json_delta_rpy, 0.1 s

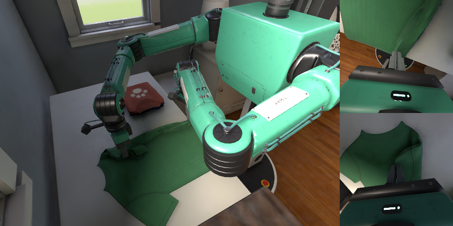R 642 -25 38, 0 19 -98, 0 -98 -19, 4. L 339 -43 62, -1 19 -98, 9 -98 -19, 2. Base. Camera 711 434 628, -37 -64 -67, -87 50 0

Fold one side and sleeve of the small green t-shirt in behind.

{"right": {"grip": 0.05}, "left": {"position": {"x": -2.4, "y": -6.2, "z": 1.9}, "rotation": {"roll": 1.3, "pitch": 0.0, "yaw": -0.4}, "grip": 0.01}}
